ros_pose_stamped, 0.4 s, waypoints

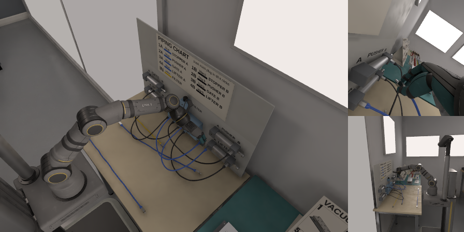R 585 -273 215, 25 -26 -93, -11 -96 24, 8, tips 15 28 105, 19 49 106, 3 49 105. Base. Camera 108 -642 1058, 43 50 -75, 76 -65 1
pose: {position: {x: 0.5852, y: -0.2726, z: 0.2151}, orientation: {x: 0.982, y: -0.040, z: 0.134, w: 0.128}}
gripper: {position: 0.0078}
thumb: {thumb_x: 0.0147, thumb_y: 0.0282, thumb_z: 0.1048}
index: {index_x: 0.0192, index_y: 0.0485, index_z: 0.1057}
middle: {middle_x: 0.0034, middle_y: 0.0487, middle_z: 0.1047}
base: {forward: 0.0000, left: 0.0000, turn_left: 0.000}

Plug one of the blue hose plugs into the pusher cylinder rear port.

pose: {position: {x: 0.6199, y: -0.2680, z: 0.1936}, orientation: {x: 0.982, y: 0.019, z: 0.138, w: 0.130}}
gripper: {position: 0.0000}
thumb: {thumb_x: 0.0179, thumb_y: 0.0536, thumb_z: 0.0936}
index: {index_x: 0.0167, index_y: 0.0316, index_z: 0.0979}
middle: {middle_x: 0.0037, middle_y: 0.0422, middle_z: 0.1018}
base: {forward: 0.0002, left: 0.0000, turn_left: 0.000}
